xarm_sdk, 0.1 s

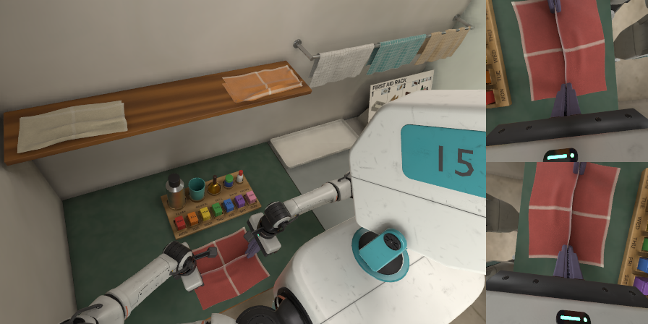R 313 48 775, 1 20 -98, 100 -3 0, 2. L 319 243 776, 0 -21 -98, -100 3 0, 2. Base. Camera 39 354 1792, 50 -37 -79, -47 -88 12
right.set_servo_cartesian([312.8, 47.5, 775.3, 180.0, -11.8, 88.3])
right.set_gripper_position(13)
left.set_servo_cartesian([318.6, 243.4, 775.6, -179.9, -12.1, -91.7])
left.set_gripper_position(14)
base.move(0.0, 0.0, 0.0)

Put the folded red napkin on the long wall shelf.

right.set_servo_cartesian([313.4, 46.6, 776.3, 180.0, -11.8, 88.3])
right.set_gripper_position(1)
left.set_servo_cartesian([319.7, 243.0, 777.6, -179.9, -12.2, -91.7])
left.set_gripper_position(0)
